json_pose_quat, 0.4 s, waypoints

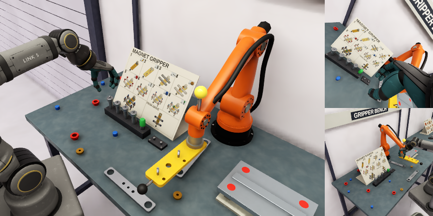R 369 133 321, 0 0 -100, 100 9 0, 32, tips 13 17 104, 18 62 105, 3 63 105. Base. Camera 146 -597 782, 42 68 -60, 86 -52 1
{"arm": {"position": [0.369, 0.133, 0.321], "rotation": [0.001, -0.674, -0.739, 0.002], "gripper": 0.032, "thumb": [0.013, 0.017, 0.104], "index": [0.018, 0.062, 0.105], "middle": [0.003, 0.063, 0.105]}, "base": [0.000, 0.000, 0.000]}

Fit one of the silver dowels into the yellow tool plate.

{"arm": {"position": [0.405, 0.125, 0.276], "rotation": [0.001, -0.659, -0.752, 0.001], "gripper": 0.028, "thumb": [0.013, 0.021, 0.104], "index": [0.018, 0.058, 0.105], "middle": [0.003, 0.060, 0.105]}}
